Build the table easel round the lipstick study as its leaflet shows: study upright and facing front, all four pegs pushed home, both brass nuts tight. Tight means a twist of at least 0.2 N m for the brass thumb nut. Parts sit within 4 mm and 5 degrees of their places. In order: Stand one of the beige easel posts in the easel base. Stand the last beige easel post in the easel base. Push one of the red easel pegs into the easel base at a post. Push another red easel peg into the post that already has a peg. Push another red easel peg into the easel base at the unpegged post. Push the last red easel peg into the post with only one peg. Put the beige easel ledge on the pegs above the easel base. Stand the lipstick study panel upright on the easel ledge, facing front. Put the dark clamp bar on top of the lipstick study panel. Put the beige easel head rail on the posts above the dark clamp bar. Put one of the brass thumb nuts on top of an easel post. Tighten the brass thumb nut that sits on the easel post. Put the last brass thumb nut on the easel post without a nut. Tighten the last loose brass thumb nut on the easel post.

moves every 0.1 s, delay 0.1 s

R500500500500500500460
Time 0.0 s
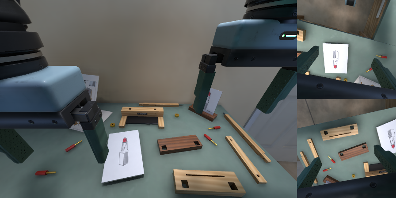C531 R536527291500600500400500500110e602508276 L466537275500600500400500500110e397516280

R505503503499505499460 L492497504502500500500e489497493
R513508507497512499460 L480492512504500499500e477490481
R520513511496519498460e514505493 L467487519507500497500e464491470
R526516515495524497473e516505491 L456486523510500496500e459502468
R530519516495527496500e517508491 L449488527511499497500e460513470
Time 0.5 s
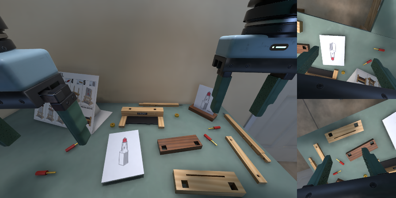C531 R544532296502600494404504526050e608510273 L452532282504599510400504500110e383514269

R532522517495528496500e518510491 L448490531513499497500
R533523517495529495500e516511492 L447495534515500496500
R532522516496529495500e514511493 L446500535516500496500
R531522517497529494500e513510493 L448504535517499497500
R532521518498530494500 L454506535518499497500
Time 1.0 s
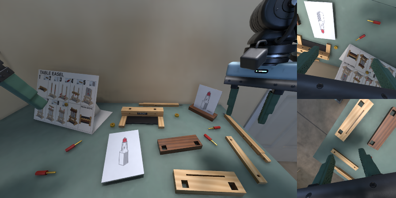C531 R562544305505598483433516573050e616516269 L423531300511592537401511501110e364527251

R533522518498530494500 L461508532517499497500
R533523519498529493500 L469508527515499497500
R533522520499529493500 L480506518510500498500
R531521519499529493500 L492503508
R531520519499529492500e502504499
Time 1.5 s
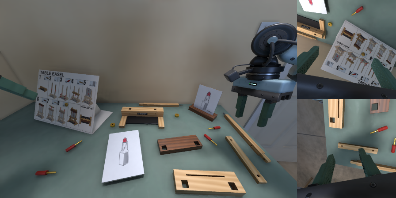C531 R580557315505597476486524596050e620522267 L409534312514582556401515503110e357535238

R531520519500529492500
R529519519500530492500
R527520518500530492500
R527521518500529492500e496504506
R528521518500529492500e494499506
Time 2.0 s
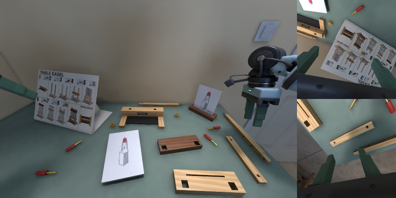C531 R596568326505596472544523587050e619525269 L409534312514582556401515503110e357535238

R526521518500530492500e492501508
R524521518500530491500e490505510 L500500500
R522522517500530491500
R521522516500530491500
R519522514500530492500
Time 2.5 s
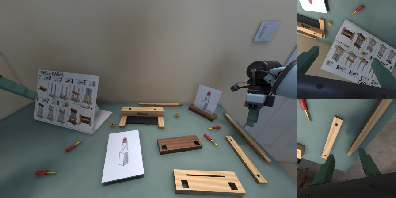C531 R610580335503595468587513547050e613528276 L409534312514582556401515503110e357535238

R517521513499529492500
R515520511499526493500
R511520509499523494500
R508519506499517495500
R505517502500510496500
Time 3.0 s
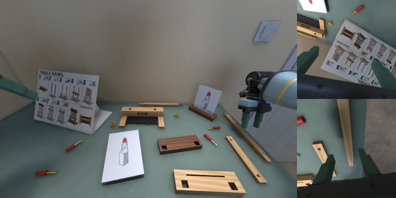C531 R617591340499594466600502502050e604537283 L409534312514582556401515503110e357535238

R503512500500505498500
R502505499
hold
hold
R499504499500500500484
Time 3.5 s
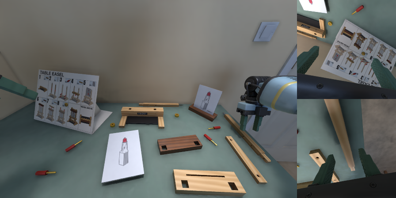C531 R618594340499594466600500497050e604539284 L409534312514582556401515503110e357535238

R499510497
R500514495
R501515495
R501516495
R500515495
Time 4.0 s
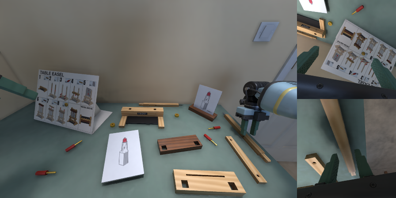C531 R618602338499594466600500497034e608541281 L409534312514582556401515503110e357535238

R499512495
R498508496
hold
hold
hold
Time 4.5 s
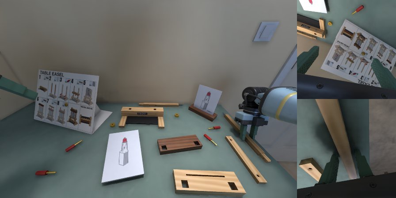C531 R618605336499594466600500497034e611542279 L409534312514582556401515503110e357535238

R500500500501500500466
hold
R500500500500500500500
hold
R500495500
